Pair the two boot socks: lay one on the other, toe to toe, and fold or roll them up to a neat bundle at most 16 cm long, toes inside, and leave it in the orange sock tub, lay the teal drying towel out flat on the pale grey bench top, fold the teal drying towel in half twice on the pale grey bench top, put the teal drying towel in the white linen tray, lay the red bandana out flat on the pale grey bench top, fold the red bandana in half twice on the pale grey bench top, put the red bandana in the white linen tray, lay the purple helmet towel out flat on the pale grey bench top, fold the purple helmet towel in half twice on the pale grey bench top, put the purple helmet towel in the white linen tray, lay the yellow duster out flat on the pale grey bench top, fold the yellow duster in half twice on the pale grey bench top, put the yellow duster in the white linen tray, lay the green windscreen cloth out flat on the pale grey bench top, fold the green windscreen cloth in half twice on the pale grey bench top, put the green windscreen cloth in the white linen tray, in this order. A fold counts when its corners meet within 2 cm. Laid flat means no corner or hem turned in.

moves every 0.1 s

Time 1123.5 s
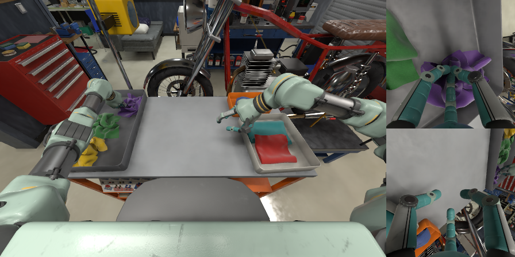C552 R532603338448582524451448570044t500470646i526515646m474515646e624562290 L384641406487587548477450584000t500508648i507496649m493496649e400587307 E500552

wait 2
L500497498m532518474
L500493496
L500488494
L500482490
L500477488
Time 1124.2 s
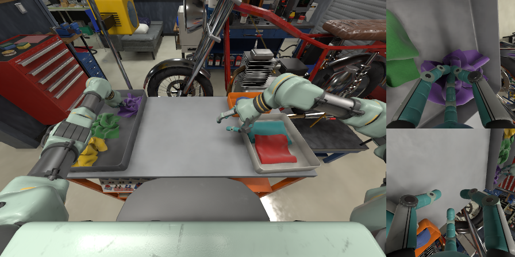C552 R532603338448582524451448570044t500470646i526515646m474515646e624562290 L384638405487587548477450584000t500508648i507496649m493496649e398588306 E500552

L500474487
L500473486
L500473486
L500473487
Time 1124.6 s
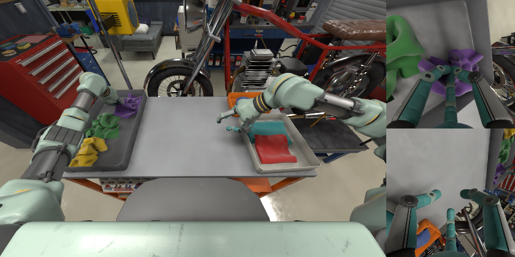C552 R532603338448582524451448570044t500470646i526515646m474515646e624562290 L384630401487587548477450584000t500508648i507496649m493496649e393588303 E500552

L500476489
L501481491
L501488494
hold
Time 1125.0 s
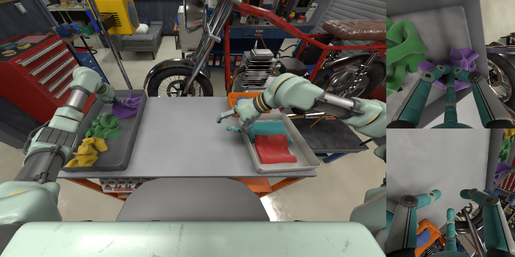C552 R532603338448582524451448570044t500470646i526515646m474515646e624562290 L384624399487587548477450584000t500508648i507496649m493496649e390587301 E500552

hold
hold
hold
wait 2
L504489497501501500500
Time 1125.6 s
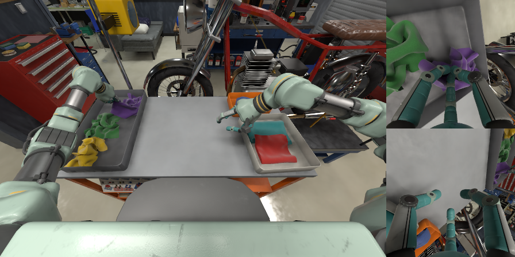C552 R532603338448582524451448570044t500470646i526515646m474515646e624562290 L384624399487587548477450584000t500508648i507496649m493496649e390587301 E500552

L508479495501502500500
L512465492500504500500
L515456489500504500500
L516449486500505500500
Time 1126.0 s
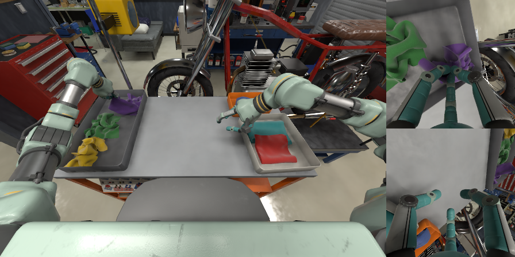C552 R532603338448582524451448570044t500470646i526515646m474515646e624562290 L388613396489587549480450584000t500508648i507496649m493496649e389585301 E500552

L516447484500505500500
L514445484500505500500
L513445483501504500500e496481505
L512446482502504500500
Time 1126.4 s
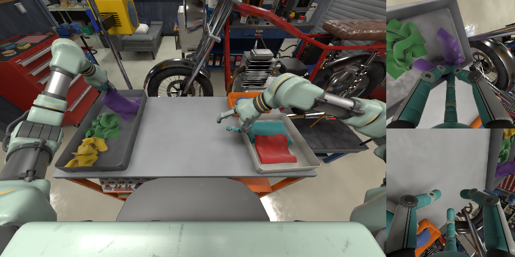C552 R532603338448582524451448570044t500470646i526515646m474515646e624562290 L392598392491586550484449585000t500508648i507496649m493496649e386579301 E500552

L512447480502503499500
L510448479503503499500
L510449477503503499500
L510450476503503499500
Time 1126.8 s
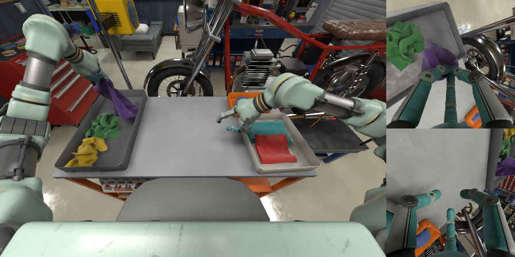C552 R532603338448582524451448570044t500470646i526515646m474515646e624562290 L396580385494584553487446583000t500508648i507496649m493496649e382572300 E500552

L511450475503503499500
L511450476504503499500
L511449477504503499500
L512449478505502499500
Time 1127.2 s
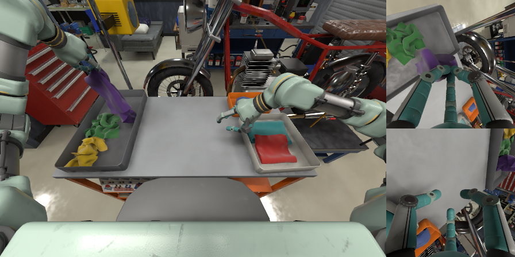C552 R532603338448582524451448570044t500470646i526515646m474515646e624562290 L399564378496582557490443581000t500508648i507496649m493496649e378563298 E500552

L513449479505502499500e496472499
L513449478506502499500e497474499
L513448478506502499500
R501499498500500501500 L515449476506502498500
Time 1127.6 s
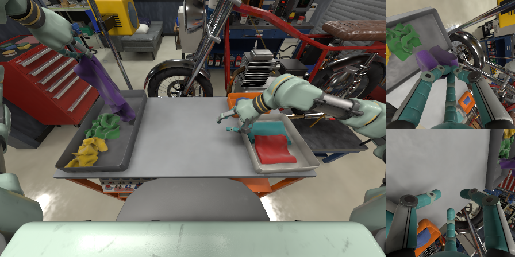C552 R532604338448582524451448570044t500470646i526515646m474515646e624562290 L403548372498578563491437577000t500508648i507496649m493496649e376555297 E500552

R501499498499501502500 L519451475505503498500
R502498499497503506500 L524454475505504498500
R502498499495506511500 L529456476505504498500
R502497500493507514500 L535460478504504497500
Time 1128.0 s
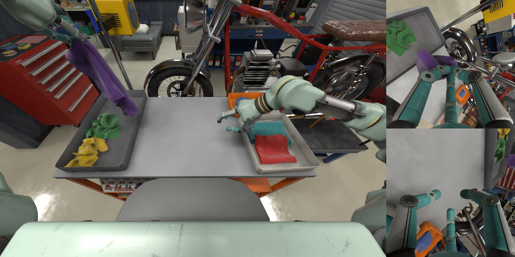C552 R532604338443579523457447573044t500470646i526515646m474515646e625563288 L411534364502574567492433574000t500508648i507496649m493496649e375544295 E500552

R502497499492508515500 L540463479504504497500
R502496499491508516500 L545471480504505496500
R502496499490508516500 L547479481504506496500e514484510
R500494499490507515500 L550488482503506496500e516489512
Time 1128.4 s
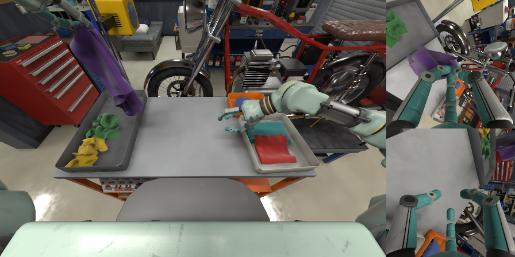C552 R532602338432570521474449582044t500470646i526515646m474515646e627566283 L425524358509571570493430571000t500508648i507496649m493496649e377535296 E500552

R499494499489506514500 L551493483502506496500e518491514
R496492499489506513500 L552497484501506496500e519491515
R495492498489505513500 L553498485501506497500e521491517
R494491497489505512500 L554498487501506497500
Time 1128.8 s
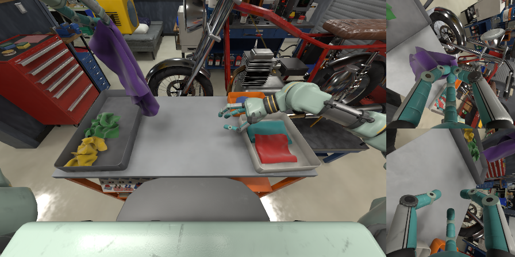C552 R531599338423561518486457589044t500470646i526515646m474515646e629567281 L442522354516569570495429571000t500508648i507496649m493496649e383530300 E500552

R494491497489505512500 L554498489501506497500
R493491496490505511500 L553499491501506497500
R492490496490505511500 L552499492501506496500
R492491497492504509500 L544500493501505497500
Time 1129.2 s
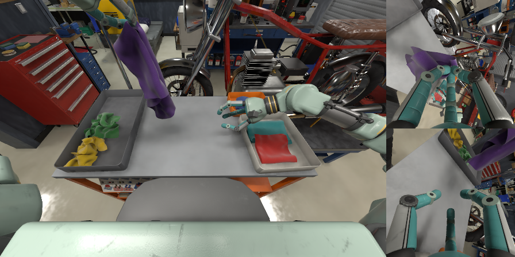C552 R528596337417553516496466594044t500470646i526515646m474515646e629569280 L460522351523568570497429570000t500508648i507496649m493496649e391526306 E500552

R494493498494503507500 L534500494
R495496498 L520499496501502499500
hold
R498498498
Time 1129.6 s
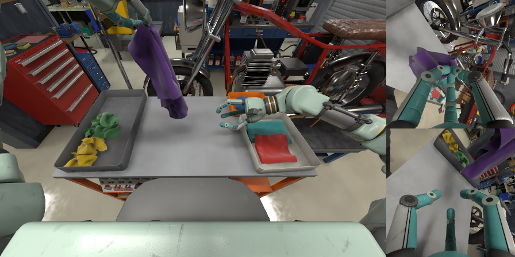C552 R527595336415550515500470595044t500470646i526515646m474515646e628569280 L467522350525567570498428570000t500508648i507496649m493496649e396524309 E500552

hold
hold
hold
hold
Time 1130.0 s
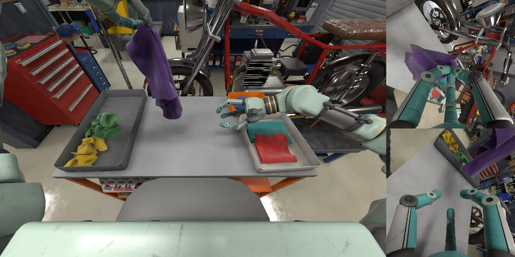C552 R527595336415550515500470595044t500470646i526515646m474515646e629569280 L467522350525567570498428570000t500508648i507496649m493496649e396525309 E500552

L499499499
L498499499
hold
L498499499
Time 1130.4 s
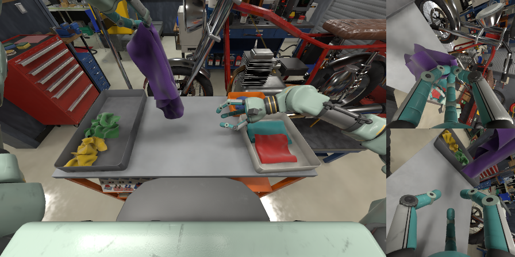C552 R527595336415550515500470595044t500470646i526515646m474515646e629569280 L467523350525567570498428570000t500508648i507496649m493496649e396525309 E500552

hold
hold
hold
hold
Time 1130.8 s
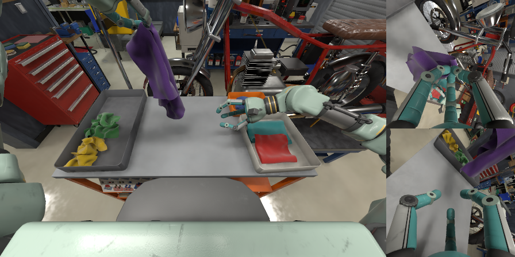C552 R527595336415550515500470595044t500470646i526515646m474515646e629569280 L467523350525567570498428570000t500508648i507496649m493496649e396525309 E500552

hold
hold
hold
hold
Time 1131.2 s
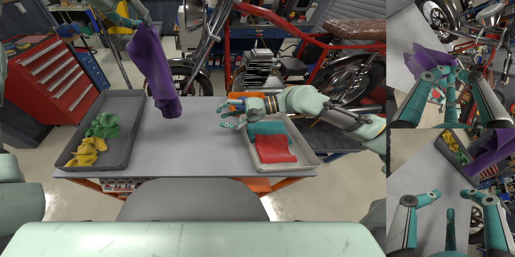C552 R527595336415550515500470595044t500470646i526515646m474515646e629569280 L467523350525567570498428570000t500508648i507496649m493496649e396525309 E500552

hold
hold
hold
hold
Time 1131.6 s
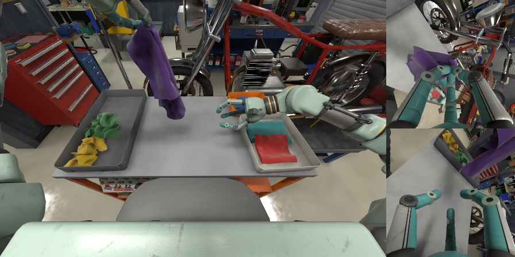C552 R527595336415550515500470595044t500470646i526515646m474515646e629569280 L467523350525567570498428570000t500508648i507496649m493496649e396525309 E500552

hold
hold
hold
hold
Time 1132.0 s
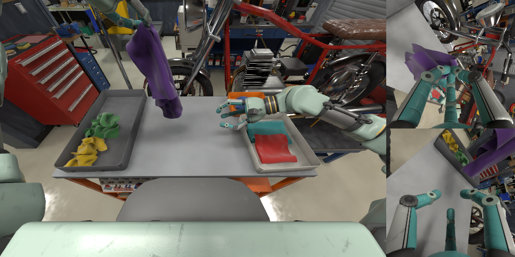C552 R527595336415550515500470595044t500470646i526515646m474515646e629569280 L467523350525567570498428570000t500508648i507496649m493496649e396525309 E500552

hold
hold
hold
hold
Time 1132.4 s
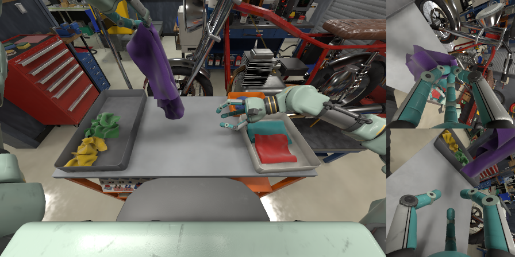C552 R527595336415550515500470595044t500470646i526515646m474515646e629569280 L467523350525567570498428570000t500508648i507496649m493496649e396525309 E500552

hold
hold
hold
hold
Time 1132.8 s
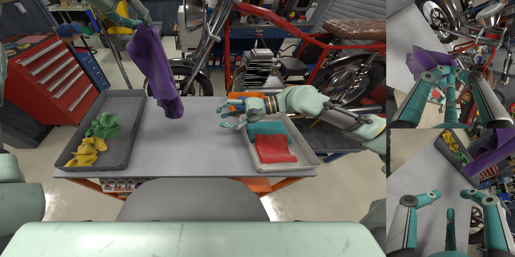C552 R527595336415550515500470595044t500470646i526515646m474515646e629569280 L467523350525567570498428570000t500508648i507496649m493496649e396525309 E500552

hold
hold
hold
hold
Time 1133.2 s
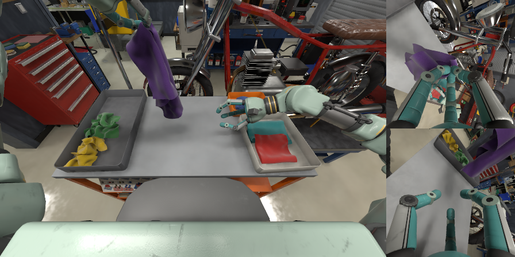C552 R527595336415550515500470595044t500470646i526515646m474515646e629569280 L467523350525567570498428570000t500508648i507496649m493496649e396525309 E500552

hold
hold
hold
hold
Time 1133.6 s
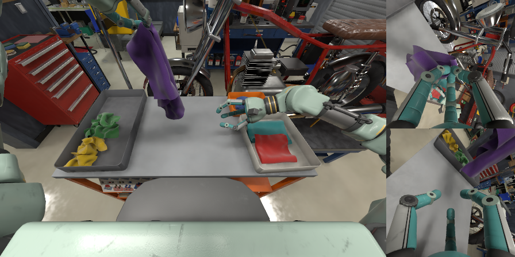C552 R527595336415550515500470595044t500470646i526515646m474515646e629569280 L467523350525567570498428570000t500508648i507496649m493496649e396525309 E500552

hold
hold
hold
hold
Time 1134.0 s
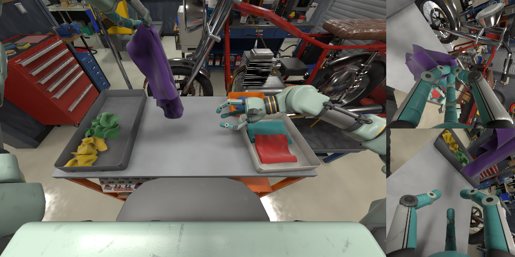C552 R527595336415550515500470595044t500470646i526515646m474515646e629569280 L467523350525567570498428570000t500508648i507496649m493496649e396525309 E500552

hold
hold
hold
L499499498499498497500
R499498498500500501500 L499499498498495494500e501503503
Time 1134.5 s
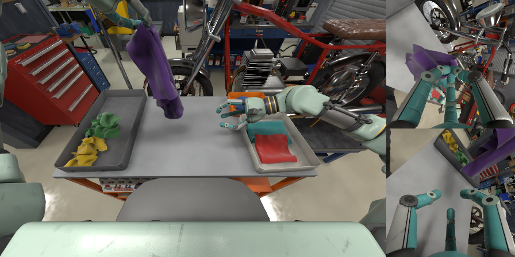C552 R527595336415550515500470595044t500470646i526515646m474515646e629569280 L467523350525567570498428570000t500508648i507496649m493496649e396525309 E500552

R498498498 L499499498496491491500e501501501
R498498498500501502500 L499500498495488488500
R497499498 L500501498494486487500
R497498498500501502500 L500501499493485486500
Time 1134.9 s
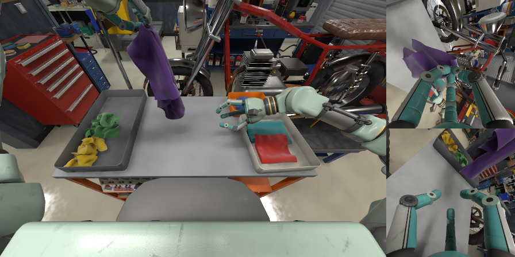C552 R527595336414548516501470595044t500470646i526515646m474515646e629570280 L467523350525568569481433572000t500508649i507496649m493496649e395524308 E500552

R497497498 L500499498493485485500i468518474
R497497498500500502500 L499500498493485485500
R497497498500500502500 L499500498493486485500
R497498498500501502500 L499500498493486486500
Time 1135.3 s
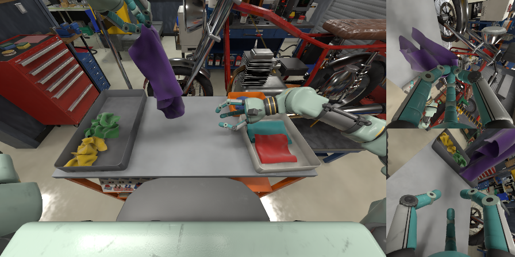C552 R526594336413547516502470595044t500470646i526515646m474515646e629570279 L467523350525569568459444572000t500508648i507496649m493497649e394522307 E500552

R497498498500501502500 L500500498493486486500
R497498498500501502500 L500501498493486486500
R498497498500501502500 L500501498493485486500
R498498498500501502500 L500500498494485486500
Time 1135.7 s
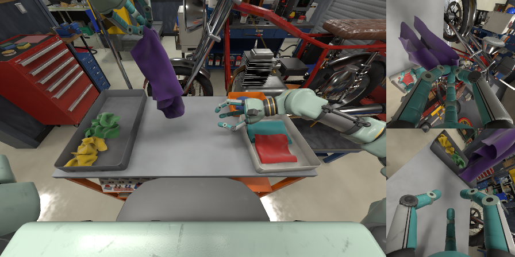C552 R525594336412545517503471596044t500470646i526515646m474515646e629571279 L467524350525571566440458568000t500508648i508496649m493497649e394520305 E500552

R498498498500501502500 L500500498494485485500
R498498497500501502500 L500501498494486485500
R498498497500501502500 L500501499493486485500
R497498498500500502500 L499501499493485486500e500500501
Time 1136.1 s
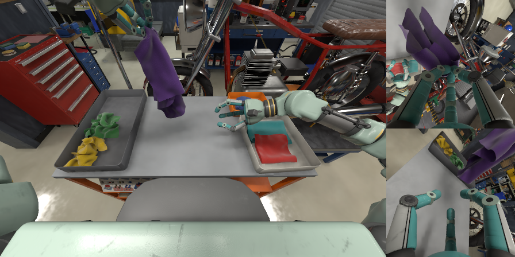C552 R525594335411543518505471595044t500470646i526515646m474515646e629572278 L467525350526571565424474559000t500508648i508496649m493497649e393519304 E500552

R497498498500500502500 L499500499493485487500
R497497498500500502500 L500500498493485487500
R497498498500501502500 L500501498493485487500
R497498498500501502500 L500500498493484487500
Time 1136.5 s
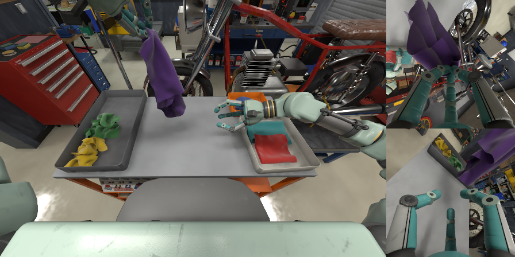C552 R524594335410541518506471596044t500470646i526515646m474515646e629573278 L467526351526573564412491546000t500508648i508496649m493497649e392518304 E500552

R498497499500501502500 L499501498493484487500
R498497499500501502500 L499501498493485487500
R498497499500501502500 L500501498493485487500
R497497498 L500500498493486487500
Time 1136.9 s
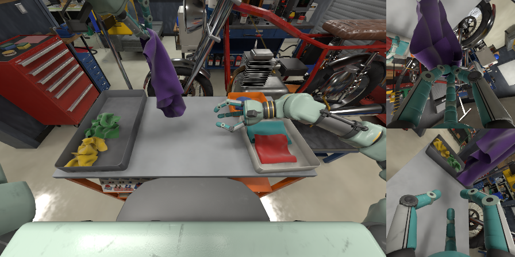C552 R523593335410539519508471595044t500470646i526515646m474515646e629573278 L467526350525574562405507530000t500508648i508497649m493496649e392516302 E500552

R498498498500500501500 L500500498495489491500
hold
hold
hold
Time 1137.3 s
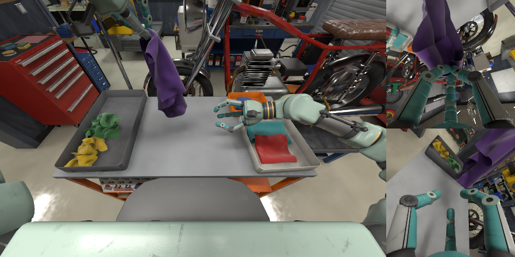C552 R523593335409538519508471596044t500470646i526515646m474515646e629573278 L468527350525575561403516520000t500508648i508497649m493496649e392515302 E500552

hold
R498498499500501501500 L499499498498495495500
R498498498 L500500497496490491500
R497498498500501502500 L500500497494486488500
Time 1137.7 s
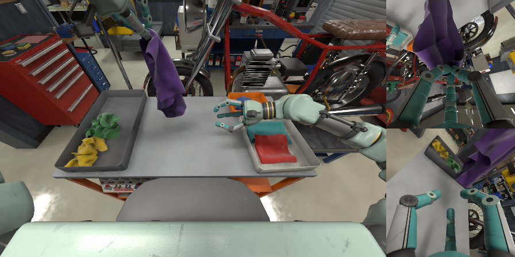C552 R523593335409537519509472595044t500470646i526515646m474515646e629574278 L468527350526575561403520516000t500508648i508497649m493496649e391515301 E500552

R497497498 L500500497493485487500
R497497498500501502500 L500500497493485487500
R497497498500500502500 L499501497493485487500
R498498498500501502500 L500500497493485487500
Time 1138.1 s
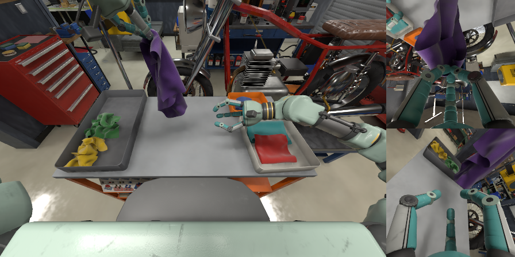C552 R522592335409535520510472595044t500470646i526515646m474515646e629574277 L468527350526576559406534498000t500507648i508497649m493496649e391513300 E500552

R498498498500501502500 L500500498493484487500
R498497498500501502500 L500500498493484487500
R498497498 L500500498494484487500
R497498498500500502500 L500500497494484488500
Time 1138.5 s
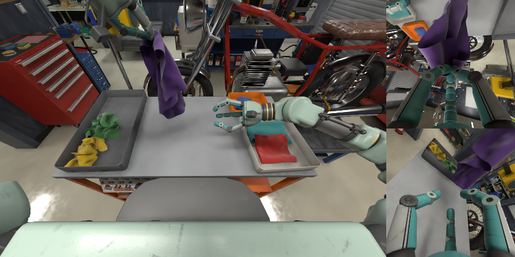C552 R522592335408533521511472595044t500470646i526515646m474515646e629575277 L468528350527577558414546478000t500507648i508497649m493496649e390512299 E500552

R497498498500501502500 L500500497494484488500
R497498498500501502500 L500500497493484488500
R497498498500501502500 L500499497493484487500
R498498497500501502500 L500499497493484487500
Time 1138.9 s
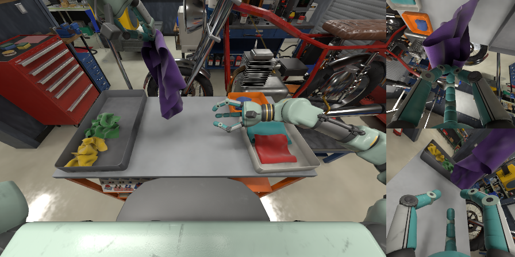C552 R521592335408532521513473595044t500470646i526515646m474515646e629575277 L468528349527578557425554462000t500507648i508497649m493496649e390510297 E500552

R497498497500500502500 L500499497493483487500e501499500
R498497497500501502500 L500500498493483488500
R497497498500501502500 L500500498494484488500
R497497498500501502500 L500500498494484488500
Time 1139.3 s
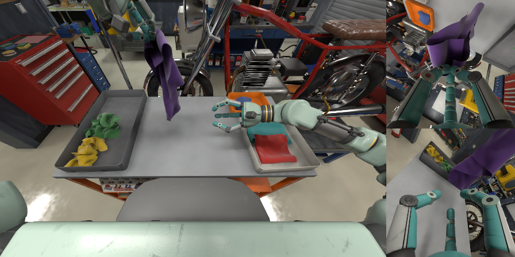C552 R520591334407529522514473595044t500470646i526515646m474515646e629576276 L468529349527578556444560443000t500507648i508497649m493496649e390509296 E500552

R497498498500500502500 L500500497494484488500
R497498498500500502500 L500499497493484487500
R497498498500501502500 L500499497493484488500
L500499498494487490500
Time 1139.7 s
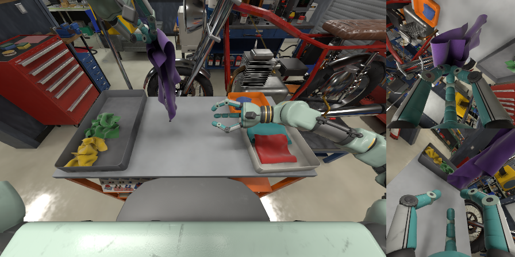C552 R520591334406527523515474595044t500470646i526515646m474515646e629577276 L468529348528579555464562430000t500507648i508497649m493496649e390508295 E500552

R498498498 L500499498496490492500
R499498498500500501500 L501499498498494495500
hold
hold
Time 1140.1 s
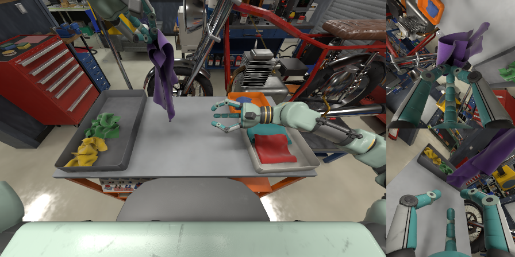C552 R519591334406526523516474595044t500470646i526515646m474515646e629577276 L468529348528579555475561425000t500507648i508498649m493496649e390507294 E500552

L499499499
hold
hold
hold
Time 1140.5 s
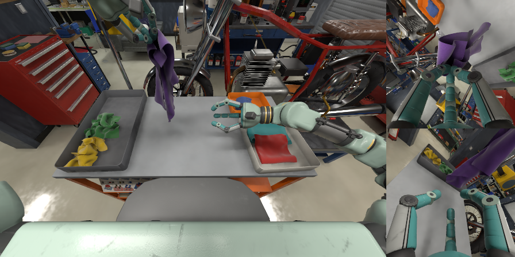C552 R519591334406526523516474595044t500470646i526515646m474515646e629578276 L468529348528579555476561425000t500507648i508498649m493496649e390507294 E500552

hold
hold
hold
hold
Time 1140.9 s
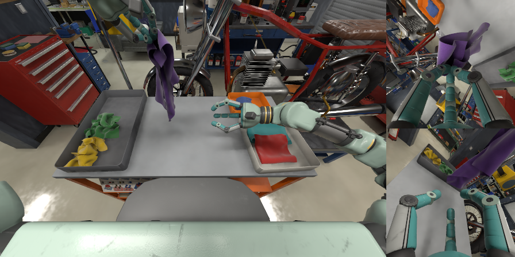C552 R519591334406526523516474595044t500470646i526515646m474515646e629578276 L468529348528579555476561425000t500507648i508498649m493496649e390507294 E500552

hold
hold
hold
hold
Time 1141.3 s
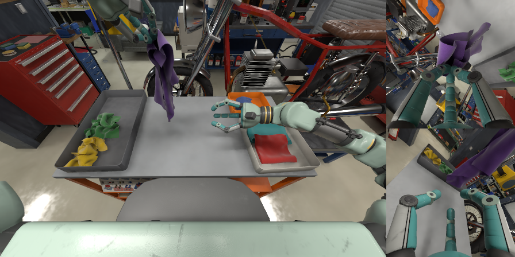C552 R519591334406526523516474595044t500470646i526515646m474515646e629578276 L468529348528579555475561425000t500507648i508498649m493496649e390507294 E500552

hold
hold
hold
hold
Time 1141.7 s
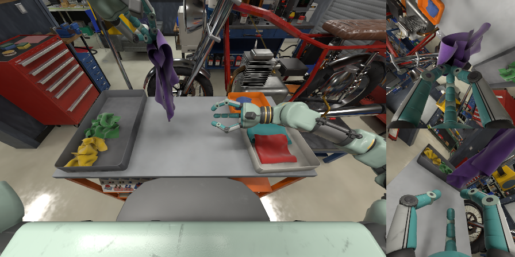C552 R519591334406526523516474595044t500470646i526515646m474515646e629578276 L468529348528579555475561425000t500507648i508498649m493496649e390507294 E500552

hold
hold
hold
hold
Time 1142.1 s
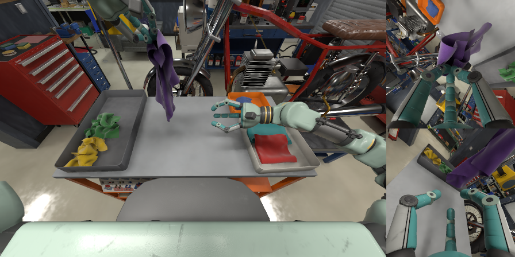C552 R519591334406526523516474595044t500470646i526515646m474515646e629578276 L468529348528579555475561425000t500507648i508498649m493496649e390507294 E500552

hold
hold
hold
hold
